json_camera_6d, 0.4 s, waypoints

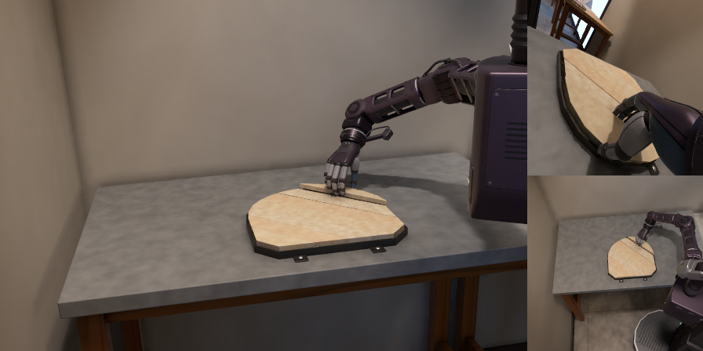R 205 34 1413, 2 98 17, -59 15 -79, 47, tips 13 10 105, 18 70 105, 4 70 105, -11 71 102, -23 66 92. Base. Camera 527, -5 -95 -32
{"arm": {"position": [0.205, 0.034, 1.413], "rotation": [0.806, 0.085, -0.586, -0.592, 0.153, -0.792], "gripper": 0.047, "thumb": [0.013, 0.010, 0.105], "index": [0.018, 0.070, 0.105], "middle": [0.004, 0.070, 0.105], "ring": [-0.011, 0.071, 0.102], "little": [-0.023, 0.066, 0.092]}, "base": [0.000, 0.000, 0.000]}

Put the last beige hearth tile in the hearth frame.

{"arm": {"position": [0.205, 0.034, 1.413], "rotation": [0.816, 0.079, -0.573, -0.578, 0.149, -0.803], "gripper": 0.064, "thumb": [0.012, -0.002, 0.104], "index": [0.018, 0.080, 0.105], "middle": [0.004, 0.079, 0.105], "ring": [-0.011, 0.080, 0.102], "little": [-0.023, 0.076, 0.091]}, "base": [0.000, 0.000, 0.000]}
